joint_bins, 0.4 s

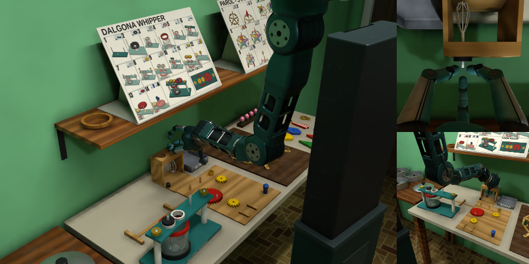R joints 0 5 81 -38 -44 -34, 605 -23 948, 89 18 -41, 3 89 46, 17, tips 0 -17 153, 15 9 152, -15 9 152. Torso joints 832. Base. Camera -525 797 1698, 68 -57 -45, -64 -77 0

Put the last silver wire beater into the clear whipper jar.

128 128 125 126 131 131 30 128 128 128 128 128 128 128 128 128 128 128 128 128
